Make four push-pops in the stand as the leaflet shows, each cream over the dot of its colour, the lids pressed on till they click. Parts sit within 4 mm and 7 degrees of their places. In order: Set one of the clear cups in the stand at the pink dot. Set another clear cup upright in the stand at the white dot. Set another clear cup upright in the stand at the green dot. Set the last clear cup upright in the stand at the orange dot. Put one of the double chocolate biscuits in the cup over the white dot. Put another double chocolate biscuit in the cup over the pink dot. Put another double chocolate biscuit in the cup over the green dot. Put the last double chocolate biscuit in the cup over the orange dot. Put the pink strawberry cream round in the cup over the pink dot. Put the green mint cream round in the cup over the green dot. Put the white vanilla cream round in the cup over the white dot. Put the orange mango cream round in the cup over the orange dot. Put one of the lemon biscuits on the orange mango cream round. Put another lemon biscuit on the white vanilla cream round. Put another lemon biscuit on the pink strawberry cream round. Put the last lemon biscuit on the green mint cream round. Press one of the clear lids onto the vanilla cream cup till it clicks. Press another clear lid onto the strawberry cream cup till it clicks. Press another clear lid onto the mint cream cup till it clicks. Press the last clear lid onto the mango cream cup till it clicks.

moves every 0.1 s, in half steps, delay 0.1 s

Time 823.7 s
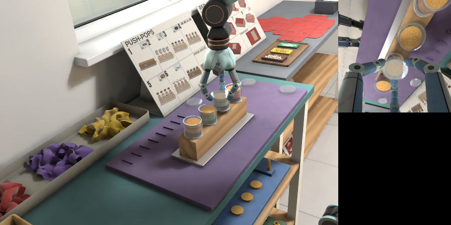C530 R527632500501600500424500565051t500469646i529517646m469518646e581504481

hold
hold
R500510500
R500518500
R500514500
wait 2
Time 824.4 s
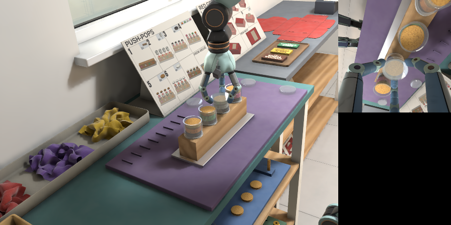C530 R527635500501600500424500565051t500469646i528517646m468518646e580505482

Rt500513496i483490494m518490494
Rt500499500i499500500m501500500
Rt500498500i502501500m498501500
Rt500496500i503502500m497502500
Rt500490500i508504500m493504500
Rt500489500i508504500m493505500
Rt500493500i506503500m496503500
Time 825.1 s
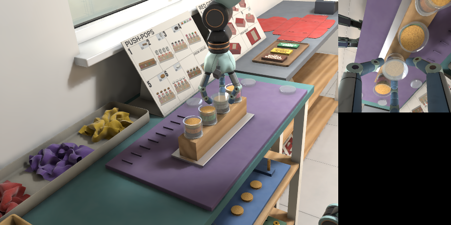C530 R527635500501600500424500565065t500461646i534520646m463521646e580505482

Ri502501500m501500500
R502480501m502499500
R507446505
R524436521
R551456547
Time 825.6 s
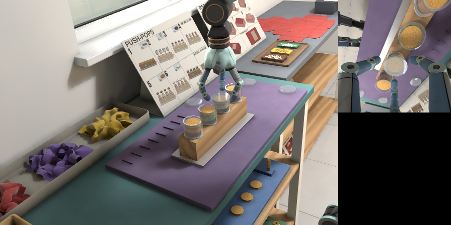C530 R528629500500600500424500565071t500456646i538522646m462522646e584503480

R570486567
R577508576
R580522574
R578526569
R579532570
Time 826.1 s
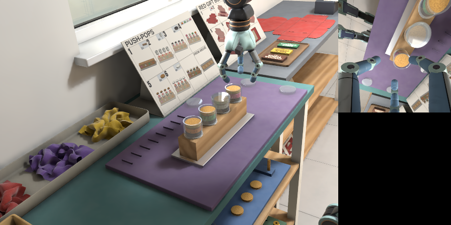C530 R546626517500600500424500565071t500456646i538522646m462522646e594498484

R579534570
R578534567
R575536564
R575538564
R576540567
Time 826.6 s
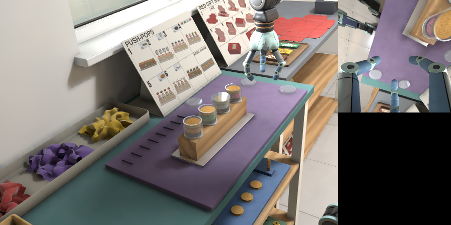C530 R570636536500600499424500565071t500456646i538522646m462522646e598502498

R578540567
R576542562
R567544557
R549544547
R531536532503502499500
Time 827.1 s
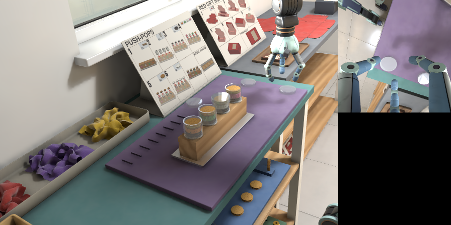C530 R591647553500600499424500565071t500456646i538522646m462522646e602510513

R514518515
hold
hold
hold
hold
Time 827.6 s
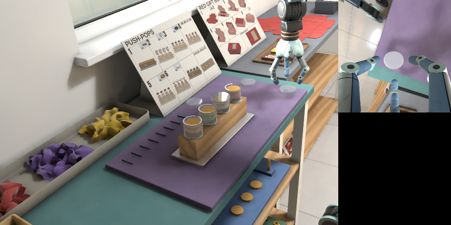C530 R593651556500600500425500566071t500456646i538522646m462522646e603511516

hold
hold
R502524501
R504546501
R504548501
R504536501
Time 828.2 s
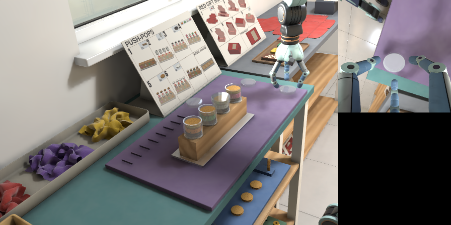C530 R594657556501600500425500566071t500456646i538522646m462522646e601516521

R502520501
hold
hold
Rt500505500i495497500m505497500
Rt500512500i490494500m510494500
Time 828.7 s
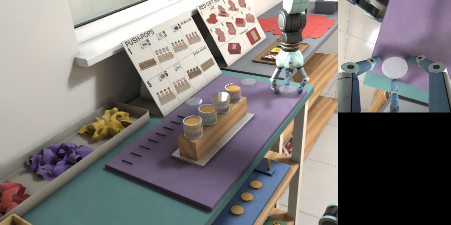C530 R594661556500600500425500566070t500457646i537522646m462521646e601518522

Rm510494500
Rt500511500i490494500m510494500
Rt500503500i499499500m502499500
Rt500509497i486492495m513493495
Rt500519492i474485488m526485488
Rt500526488i466480481m534481481
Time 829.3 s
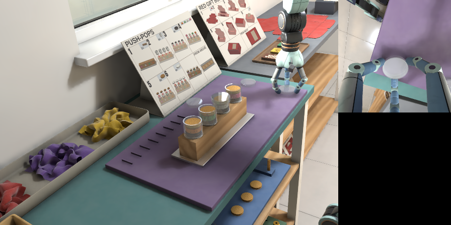C530 R594661556500600501425500566053t500467647i531518647m469518647e601518522

Ri467481483m533481483
hold
hold
Rt500524490
R499498497
R487482489
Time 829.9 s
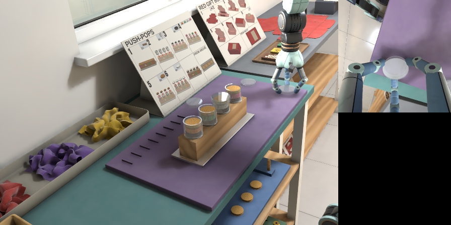C530 R594661556500600500425500566051t500469646i530518646m470517646e601518522

R472462478
R456450463
R442446452
R435446448
R433448449
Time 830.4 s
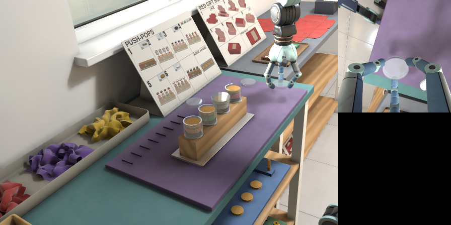C530 R585651549501600501425500566051t500469646i530518646m470517646e598510512

R431450449
R427452447
R425454447
R425456447497498501500
R427456449i467482483m533482483
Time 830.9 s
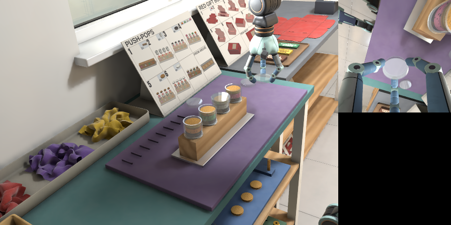C530 R563636533501600501425500566051t500469646i530518646m470517646e595501493

R425458448
R427462449
R430468450
R442486459
R456502468
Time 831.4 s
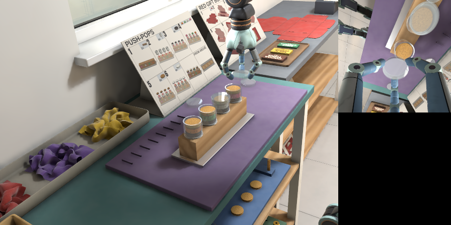C530 R543626520501600501424500565051t500469646i530518646m470517646e592500486

R476506483
hold
hold
hold
hold
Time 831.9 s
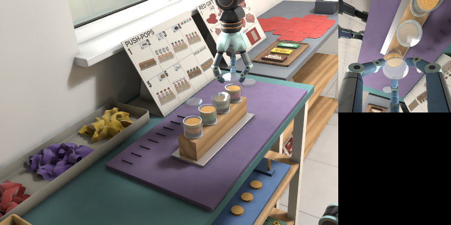C530 R539626517500600500424500565051t500469646i530518646m470517646e590501485

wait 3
Ri466482483m534483483
hold
hold
R502516505485500501500
R506530508472500503500
R503528510477500505500
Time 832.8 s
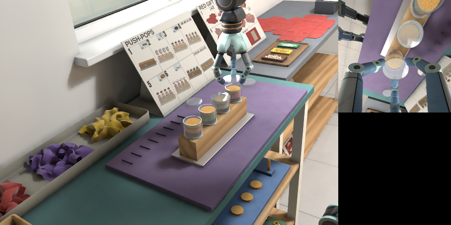C530 R539630517499599489424507565051t500469646i530518646m471517646e588503490

R501518503490500503500
R501510490
R500504483502500501500
R498504487511500500500
R498506493518500496500
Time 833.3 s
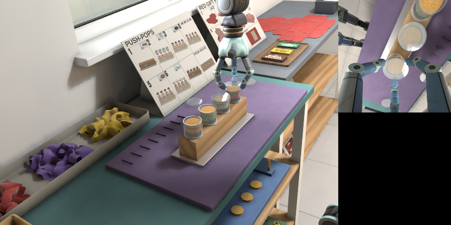C530 R539633516498599488424506565051t500469645i530518646m470517646e587504490

R500508494520500496500
R499508497516500497500
R500504500509500499500
R500502500
hold
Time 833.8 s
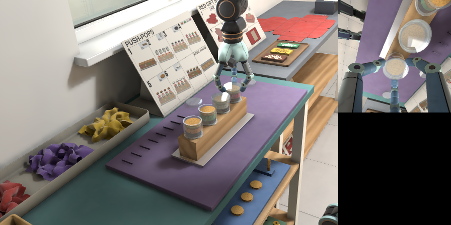C530 R539634515500600500424500565051t500469645i530518646m470517646e586503487

Rt500523490i466483483m534483482
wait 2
R500510500
R502520501
R502518501
R501512498t500523490i468480483m532481483
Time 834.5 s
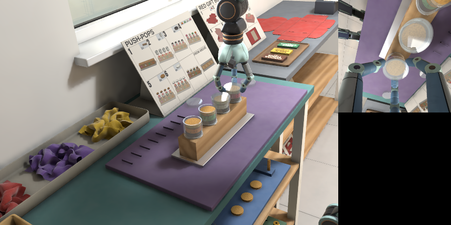C530 R539635516500600500424500565051t500470645i530518646m471518646e585504488

R500498500
R500486500
R500486500
hold
hold
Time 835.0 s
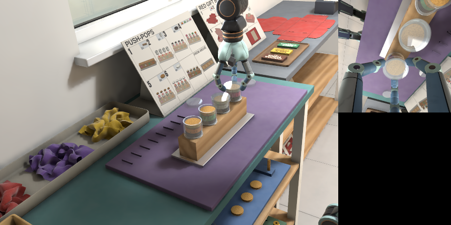C530 R539633516500600500424500565051t500469645i530518646m470517646e587503487

R498498499
hold
hold
hold
R501508498i467482483
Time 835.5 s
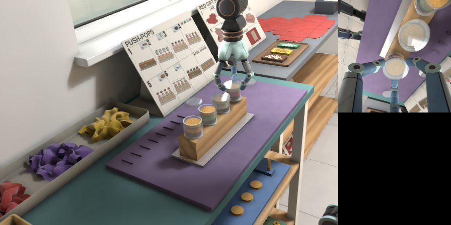C530 R539633516500600500424500565051t500469645i530518646m470517646e587503487

R501514498
R500512500
hold
hold
Rt500518493i475485489m526486489
Rt500506498i491495498m509495498
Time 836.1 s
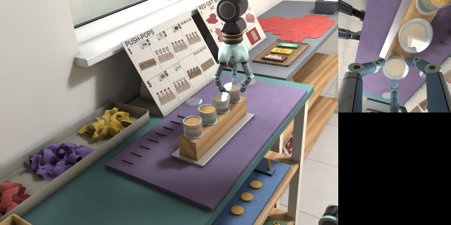C530 R539635516500600500424500565052t500468645i530518646m469517646e586504488

Rt500499500i501500500m499500500
Rt500497500i503502500m498501500
Rt500496500i504502500m496502500
Rt500490500i507504500m493504500
Rt500491501i505502500m494504500
Rm497503500
R502494501
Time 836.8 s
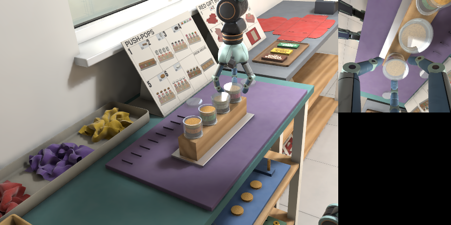C530 R539635515500600500424500565068t500459646i537522646m463521646e585504488

R504468506
R507444517
R516456546
R525484574
R530508591
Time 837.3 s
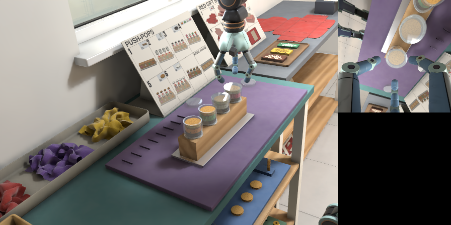C530 R541626520500600500424500565071t500457646i538522646m462522646e591501487

R532524591
R531532589
R529536588503502499500
R529540586
R528542584
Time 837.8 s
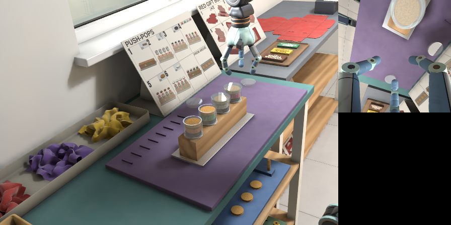C530 R551633547501600500425501566071t500457646i538522646m462522646e589509503

R527544581
R527546581
R526544579
R525542574
R521538567
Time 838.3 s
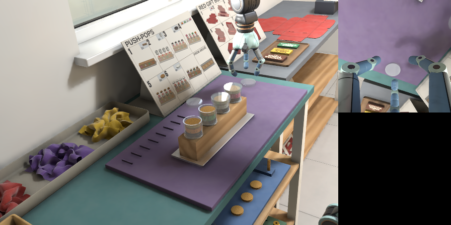C530 R559646569501600500425501566071t500457646i538522646m462522646e589522519

R514532551
R507518528
hold
hold
hold
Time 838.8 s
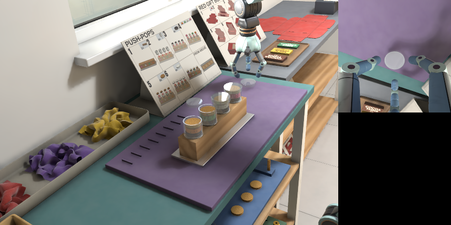C530 R562651579501600500425501566071t500457646i538522646m462522646e589527524

hold
hold
hold
R502522501
R501544503
R499548502
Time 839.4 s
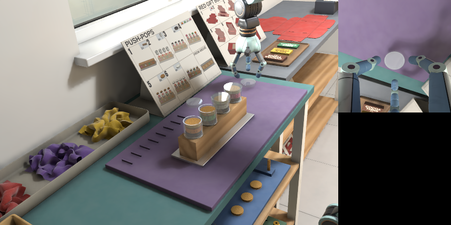C530 R562653579501600501425500566071t500457646i538522646m462522646e589527524

R499536502
R500520500
hold
hold
Rt500506501i496497501m505497501
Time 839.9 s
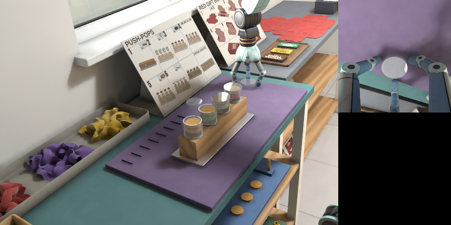C530 R562661579501600500425500566071t500457646i537522646m462522646e587533527

Rt500512500i490494500m510494500
Rt500512500i490494500m510494500
Rt500513500i490494500m510494500
Rt500504499i495497499m505497499
Rt500514494i481490493m518489492
Rt500523489i469482485m530482484
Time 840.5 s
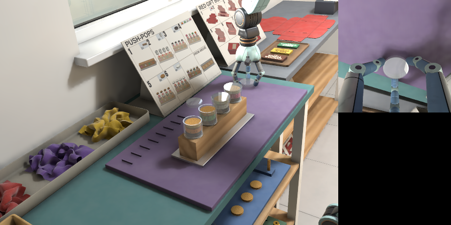C530 R562660579501600501425500566054t500467647i532518647m470518647e587532527

Rt500527487i466481482m533480481
Rt500526488
Rt500525489
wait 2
R500496500
R497476490
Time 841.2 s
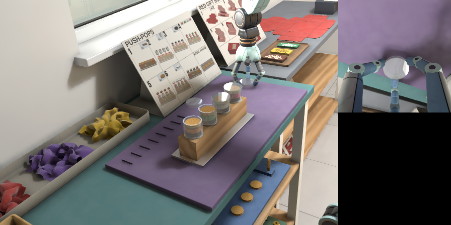C530 R562661579501600500425500566051t500469646i531518646m471518646e587532527

R491452478
R480438455
R470436434
R463440424
R459446418
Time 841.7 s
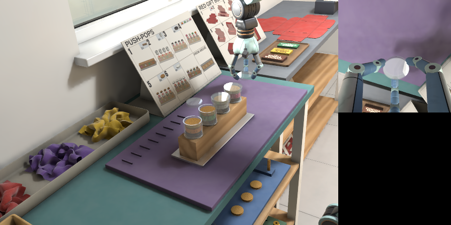C530 R557646567501600501425500566051t500469646i531518646m471518646e587519515

R457450415497500501500
R460454414
R459456410
R458458407
R457460409
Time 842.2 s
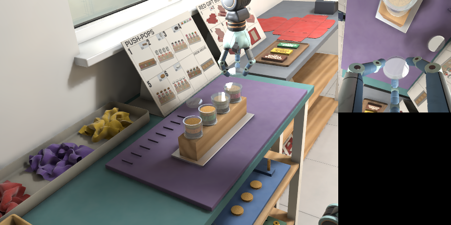C530 R545633544500600501425500566051t500469646i531518646m471518646e587508498

R457462409i465482482m533481483
R457468409
R456472406
R454476406
R452478407
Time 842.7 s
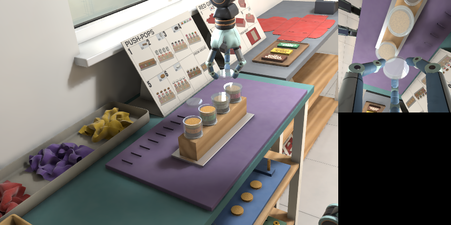C530 R532624518500600501425500566051t500470646i531518646m471518646e587502485

R451484409
R453490410
R456500408
R459510412
R468526434
